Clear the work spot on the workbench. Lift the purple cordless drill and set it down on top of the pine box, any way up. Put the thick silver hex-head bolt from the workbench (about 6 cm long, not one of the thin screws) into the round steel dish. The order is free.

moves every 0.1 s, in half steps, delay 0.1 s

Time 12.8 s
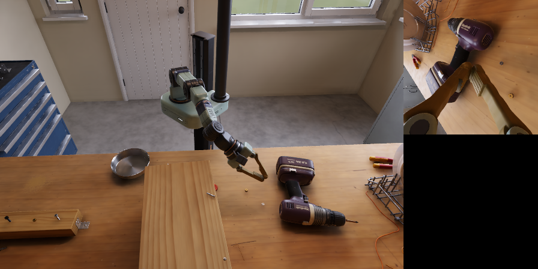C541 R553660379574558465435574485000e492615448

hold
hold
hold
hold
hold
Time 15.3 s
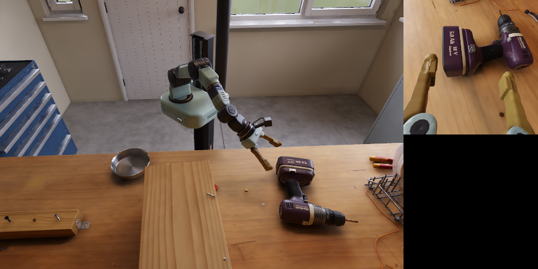C541 R567658401574561471456511411100e499600458

R546552503488490505500
R543552492496496502500
R533542490
R523528491
R514516493
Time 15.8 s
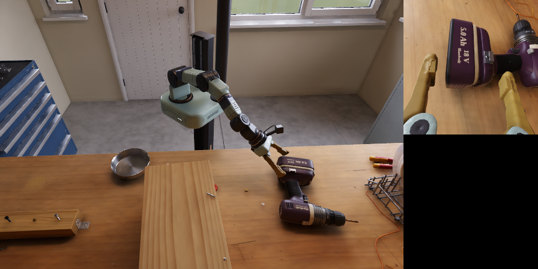C541 R578670402574562472465499406100e506613456

R508508494
hold
hold
R500498500
hold
hold
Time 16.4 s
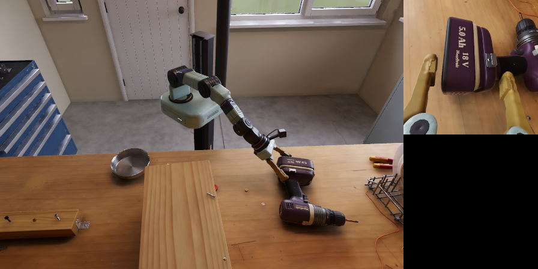C541 R580672401574561472464500407100e508617455

R500500500
R500500500500500500473
hold
hold
hold
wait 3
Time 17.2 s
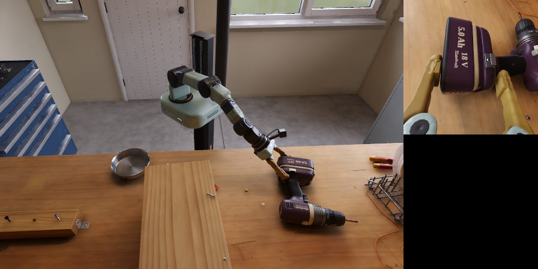C541 R580672400573561471464499407086e508617455

hold
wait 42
R500500504
R500500506502500498500
R499500514502502498500
R499500522504504498500
